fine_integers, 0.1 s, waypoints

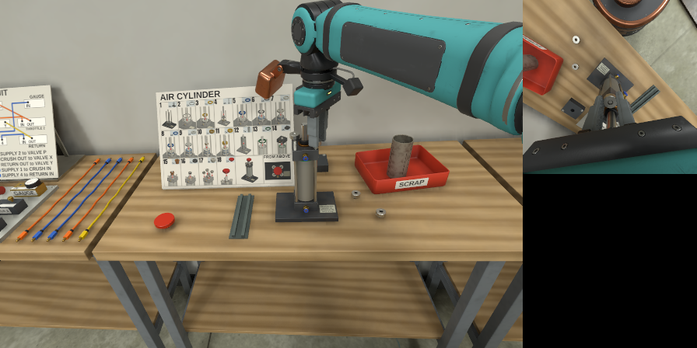R 549 118 227, 0 0 -100, -65 76 0, 22. Base. Camera -18 317 539, 83 -10 -56, -17 -98 -9
54862,11831,22685,-10897,29461,-7,2232,0,0,0

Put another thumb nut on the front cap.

54740,11956,22578,-4306,31127,-16,1610,-21,38,1
